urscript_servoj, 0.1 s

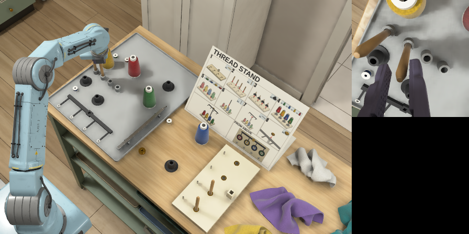R joints -41 49 -28 74 19 60 123, 650 302 122, 17 17 -97, 70 -71 0, 24. Torso joints 530. Base. Camera -21 -639 1464, 42 34 -84, 66 -75 2
servoj([-0.7138, 0.8633, -0.4952, 1.2980, 0.3230, 1.0404, 2.1508])
rq_move(171)
set_torso([0.530])
set_base([0.000, 0.000, 0.0000])

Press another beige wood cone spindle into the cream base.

servoj([-0.7132, 0.8825, -0.4825, 1.3237, 0.3561, 0.9879, 2.1486])
